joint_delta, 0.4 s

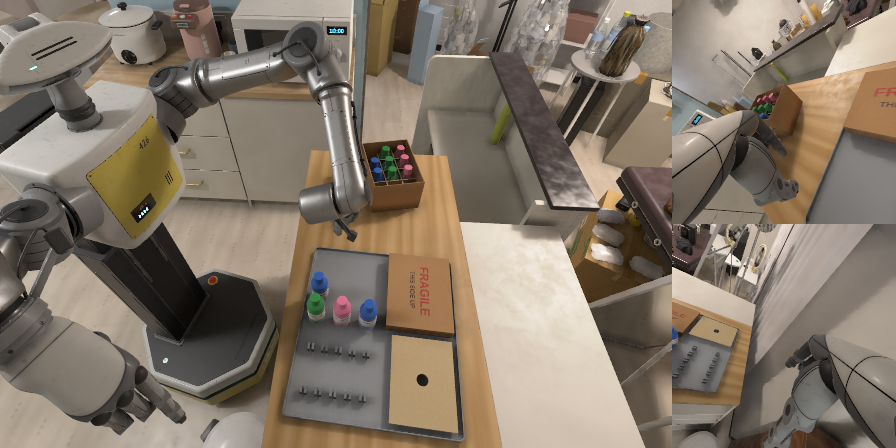R joints 83 107 -47 110 -85 86 -140, 475 -408 430, 0 0 -100, 98 -20 0, 71, tips 9 -10 133, 17 108 136, 6 47 81, -11 43 72. L joints 108 35 -110 88 -86 96 -45, 583 127 151, -13 9 -99, -34 -94 -4, 23, tips 14 -23 134, 16 -78 136, 7 -46 80, -11 -44 71. Torso joints 735. Base. Camera 737 -447 900, -19 59 -78, 95 30 0

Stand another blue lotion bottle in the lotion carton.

R501499500500500501501501t500500500i500505499m500500501r500500500 L495377542401555540513499t501500500i500500500m500500500r500500499 B500500500
